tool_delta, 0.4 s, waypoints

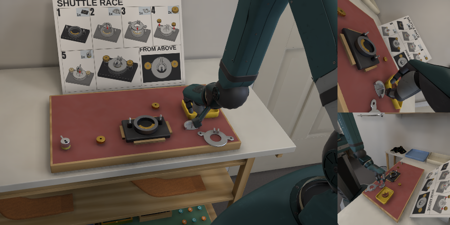R 131 610 781, 14 95 29, -55 -17 82, 8, tips 15 31 125, 16 64 125, 6 43 74. Base. Camera 689, 6 62 79, 100 -9 0

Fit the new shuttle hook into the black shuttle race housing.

R505497500499498497501t500500500i500501500m500500500 B500500500
